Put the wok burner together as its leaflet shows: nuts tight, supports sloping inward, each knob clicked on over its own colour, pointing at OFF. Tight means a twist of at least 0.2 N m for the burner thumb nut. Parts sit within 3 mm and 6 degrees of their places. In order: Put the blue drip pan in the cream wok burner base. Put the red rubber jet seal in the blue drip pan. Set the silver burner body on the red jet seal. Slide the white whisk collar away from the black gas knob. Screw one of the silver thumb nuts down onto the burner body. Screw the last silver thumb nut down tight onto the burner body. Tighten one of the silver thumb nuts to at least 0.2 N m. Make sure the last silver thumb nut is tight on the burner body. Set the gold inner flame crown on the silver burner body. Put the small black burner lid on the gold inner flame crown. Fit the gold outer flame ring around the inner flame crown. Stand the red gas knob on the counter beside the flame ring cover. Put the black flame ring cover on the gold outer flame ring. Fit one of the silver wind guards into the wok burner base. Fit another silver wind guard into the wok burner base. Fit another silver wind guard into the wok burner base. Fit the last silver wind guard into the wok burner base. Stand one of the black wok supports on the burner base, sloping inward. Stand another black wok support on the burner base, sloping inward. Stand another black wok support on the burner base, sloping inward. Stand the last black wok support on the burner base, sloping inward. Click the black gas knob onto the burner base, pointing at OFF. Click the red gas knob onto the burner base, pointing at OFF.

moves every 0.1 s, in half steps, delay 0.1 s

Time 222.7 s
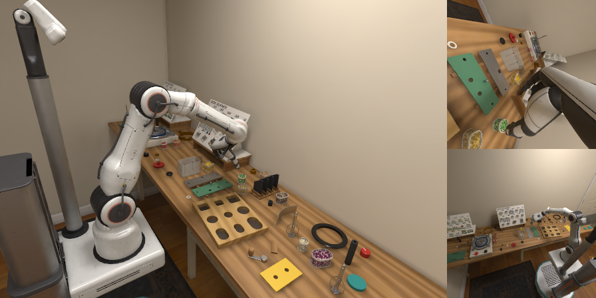C525 R512653539533587537427499568071t522503677i522628678m509562606r486557594l470555584e444551438

R538504532t500511500i500488500
R540504531t500509500i500488500
R540504531t500509500i500488500
R541504533t500509500i500495500
R539504533502500498500t500510500i500495500
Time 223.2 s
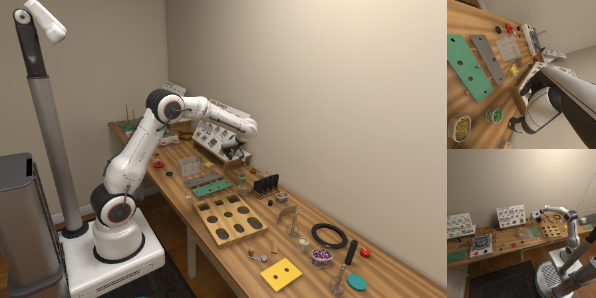C525 R523654548533587537427499568044t522519677i522608678m509562606r486557594l470555584e454558445

R538504532t500501499i500495499m500500499
R539506533t500511498i501484497m500500496r500500497l501501498
R539508535t499503500i499500500m499500500r500499500l501500500
R537512536t500508500i500496500m500500499r500500499l500500499
R535514534t500498501i499507502m500500502r500500501l500500501
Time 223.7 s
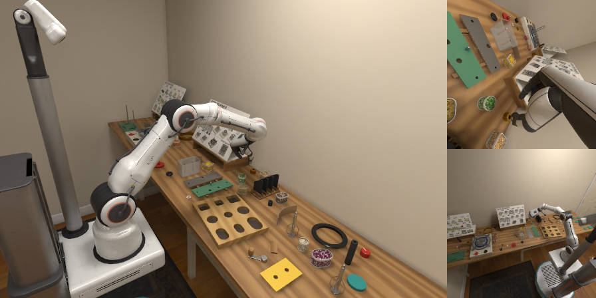C525 R535656557533587537427499568026t522532676i522596677m509562603r486557592l470556583e463568453

R531520533502498498500r500500501l500500501
R527526536m500500502
R523534536i500501500
R516538534
R512540530
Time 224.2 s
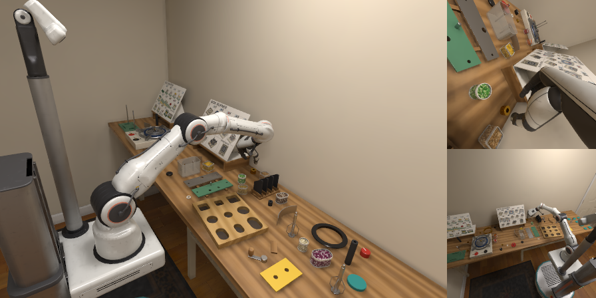C525 R544663567533587537426499567031t521530677i522603679m509562605r486557594l470555585e472582461

R510538531
R507538529
R504534524
R501520514
R497506505
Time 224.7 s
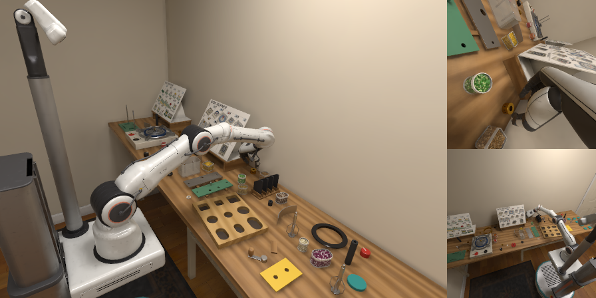C525 R548673574533587537426499567031t521530677i522603679m509562606r486557594l470555585e476595466

hold
hold
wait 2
R496498501
R494498501
R494498501
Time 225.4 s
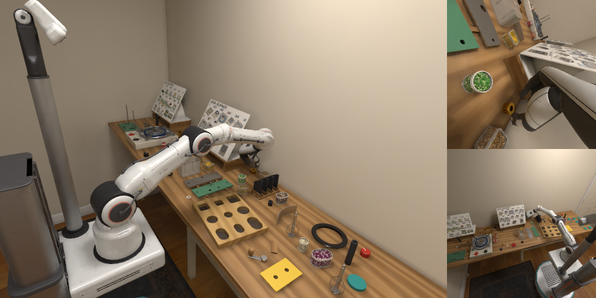C525 R548674575533586538426499567031t522530677i522603679m509562606r486557594l470555585e476595467

hold
hold
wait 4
R500518498
R501534496
R506540499
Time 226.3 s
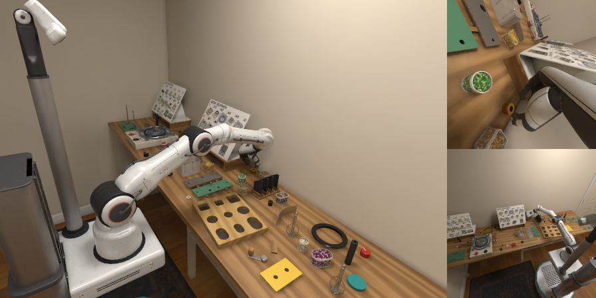C525 R548675575533586538426499567031t521530677i522603679m509562606r486557594l470555585e476596467

R507534507
R508528511
R504522509
R501512506
hold
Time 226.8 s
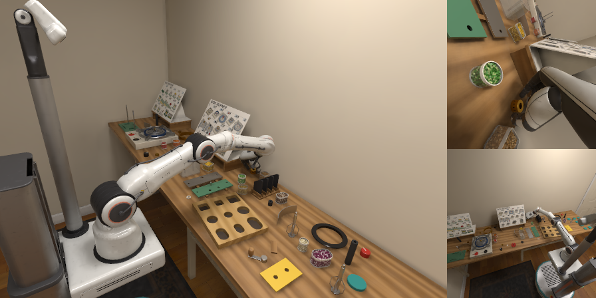C525 R550684577533587537426499567031t522530677i522603679m509562606r486557594l470555585e479604469

hold
hold
Rt500504500i500496500
Rt500506500i500494500
Rt500506500i500493500
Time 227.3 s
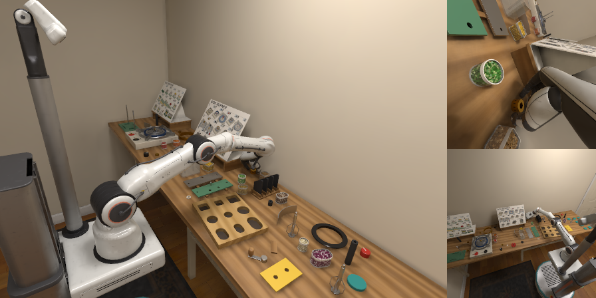C525 R550685577533586538426499567030t522531677i522602679m509562606r486557594l470555585e479605469

Rt500505500i500493500
Rt500504500i500493500
Rt500499500i500493500
Ri500493500
Rt500504499i500495498
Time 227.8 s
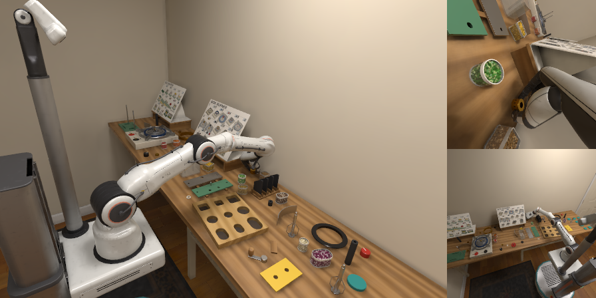C525 R550685577533586538426499567018t522537677i522592679m509562606r486557594l470555585e479605469

Rt501513497i501490496m500500496r500501497l500500497
Rt501520496i502485495m500499495r500500496l501501496
Rt501520495i502484495m500500495r500500496
Rm500500495r500500496l501501496
Rt501518496i502483495m500500495r500500496
